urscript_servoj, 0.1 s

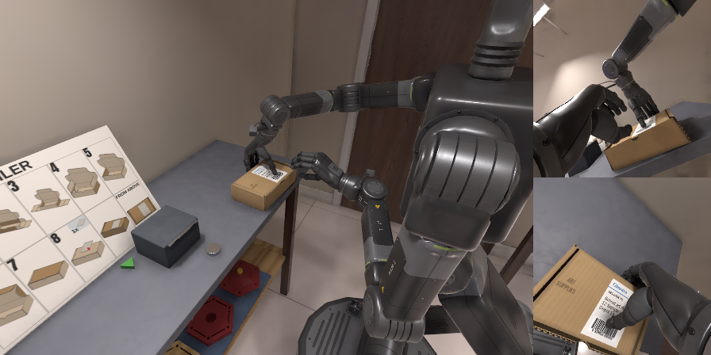R joints 72 27 -78 91 55 -84 66, 503 -85 849, -32 2 -95, 95 -6 -32, 84, tips 14 -5 124, 21 93 126, 4 96 125, -12 93 122, -28 93 108. L joints 3 3 -68 110 -91 -64 78, 363 -76 909, 89 -6 -45, -45 0 -89, 28, tips 15 -26 124, 21 -68 126, 4 -68 125, -13 -69 122, -27 -71 109. Torso joints 285. Base. Camera 97 631 1364, 40 -74 -55, -88 -48 1
servoj([1.2615, 0.4751, -1.3697, 1.5908, 0.9681, -1.4733, 1.1478]) # right
rq_move(32) # right
set_thumb([0.014, -0.005, 0.124]) # right
set_index([0.021, 0.093, 0.126]) # right
set_middle([0.004, 0.096, 0.125]) # right
set_ring([-0.012, 0.093, 0.122]) # right
set_little([-0.028, 0.093, 0.108]) # right
servoj([0.0518, 0.0586, -1.1796, 1.9181, -1.5952, -1.1168, 1.3561]) # left
rq_move(182) # left
set_thumb([0.015, -0.026, 0.124]) # left
set_index([0.021, -0.068, 0.126]) # left
set_middle([0.004, -0.068, 0.125]) # left
set_ring([-0.013, -0.069, 0.122]) # left
set_little([-0.027, -0.071, 0.109]) # left
set_torso([0.285])
set_base([0.000, 0.000, 0.0000])

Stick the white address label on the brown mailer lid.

servoj([1.2611, 0.4646, -1.3714, 1.5567, 0.9555, -1.4540, 1.1312]) # right
rq_move(22) # right
set_thumb([0.015, -0.005, 0.125]) # right
set_index([0.021, 0.097, 0.126]) # right
set_middle([0.004, 0.098, 0.126]) # right
set_ring([-0.012, 0.098, 0.122]) # right
set_little([-0.028, 0.098, 0.106]) # right
set_thumb([0.015, -0.025, 0.124]) # left
set_index([0.021, -0.067, 0.126]) # left
set_ring([-0.012, -0.068, 0.122]) # left
set_little([-0.028, -0.071, 0.109]) # left
set_base([0.000, 0.000, 0.0002])
